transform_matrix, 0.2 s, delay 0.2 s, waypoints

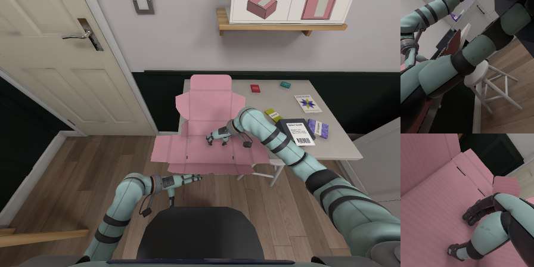R 453 -76 775, 0 0 -100, 10 100 0, 44, tips 12 10 104, 17 67 105, 3 67 105. L 280 69 734, 11 -32 -94, -32 89 -34, 81, tips 102 -1 26, 22 -120 81, 3 -128 86. Base. Head 0 47. Camera 154 1 1315, 55 0 -84, 0 -100 0
right matrix: -0.995 0.098 0.002 0.453 0.098 0.995 0.001 -0.076 -0.002 0.001 -1.000 0.775; gripper: 0.044; thumb: 0.012 0.010 0.104; index: 0.017 0.067 0.105; middle: 0.003 0.067 0.105
left matrix: -0.941 -0.319 0.109 0.280 -0.337 0.885 -0.320 0.069 0.005 -0.339 -0.941 0.734; gripper: 0.081; thumb: 0.102 -0.001 0.026; index: 0.022 -0.120 0.081; middle: 0.003 -0.128 0.086
base: 0.000 0.000 0.000
head: 0.002 0.821

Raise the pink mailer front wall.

right matrix: -0.995 0.098 -0.002 0.451 0.098 0.995 0.000 -0.078 0.002 0.000 -1.000 0.762; gripper: 0.043; thumb: 0.014 0.011 0.105; index: 0.018 0.068 0.105; middle: 0.003 0.068 0.105
left matrix: -0.941 -0.320 0.108 0.312 -0.337 0.884 -0.324 0.069 0.008 -0.341 -0.940 0.766; thumb: 0.102 0.000 0.027; index: 0.022 -0.121 0.081; middle: 0.003 -0.132 0.081
head: 0.005 0.821
